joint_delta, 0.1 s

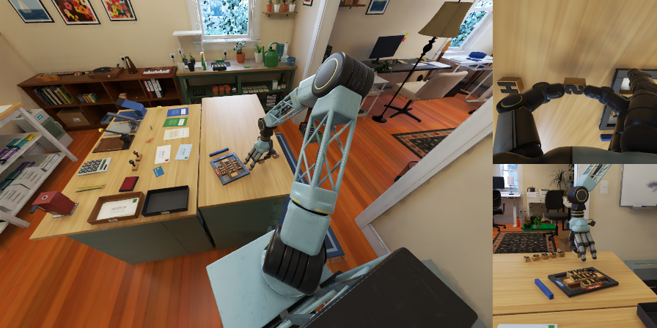R joints 51 45 34 106 -31 41 -93, 639 -265 61, -1 6 -100, -5 100 6, 32, tips 0 -29 158, 30 100 174, 0 26 160, -30 104 172. Torso joints 555. Camera 11 167 846, 60 -31 -74, -45 -89 0

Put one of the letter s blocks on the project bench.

R537515499467499521451485t500502499i500500499m500495498r500500500
